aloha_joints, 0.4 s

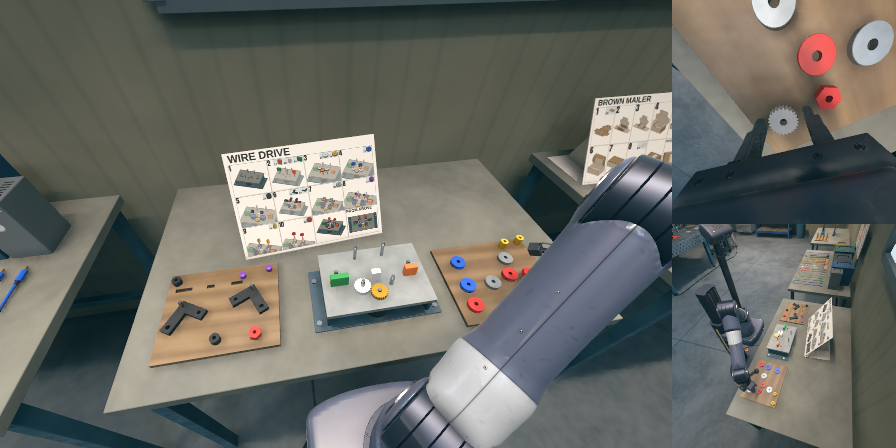R joints 61 49 75 0 56 -138, 311 -453 28, 0 0 -100, 97 -23 0, 54. Torso joints 500. Base. Head -10 46. Camera 20 138 677, 69 -12 -72, -17 -99 0
[1.064, 0.857, 1.311, -0.003, 0.972, -2.401, 0.49, 0.500, 0.000, 0.000, 0.000, -0.170, 0.802]

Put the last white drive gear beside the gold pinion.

[1.064, 0.860, 1.309, -0.003, 0.972, -2.401, 0.10, 0.500, 0.000, 0.000, -0.001, -0.170, 0.802]
